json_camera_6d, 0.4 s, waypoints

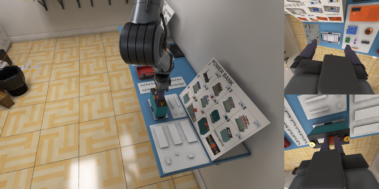R 92 6 921, 0 68 73, 20 72 -67, 21. L 32 -591 1247, 4 38 93, 4 92 -38, 94. Base. Camera 1622, 0 -68 -73
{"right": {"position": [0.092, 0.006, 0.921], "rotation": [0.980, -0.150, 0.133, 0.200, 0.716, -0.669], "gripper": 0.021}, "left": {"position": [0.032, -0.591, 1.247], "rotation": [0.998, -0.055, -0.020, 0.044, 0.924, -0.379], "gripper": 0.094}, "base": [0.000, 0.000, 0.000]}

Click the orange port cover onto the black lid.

{"right": {"position": [0.092, 0.006, 0.921], "rotation": [0.981, -0.143, 0.128, 0.192, 0.717, -0.670], "gripper": 0.036}, "left": {"position": [0.032, -0.591, 1.247], "rotation": [0.998, -0.055, -0.020, 0.044, 0.924, -0.379], "gripper": 0.094}, "base": [0.000, 0.000, 0.000]}
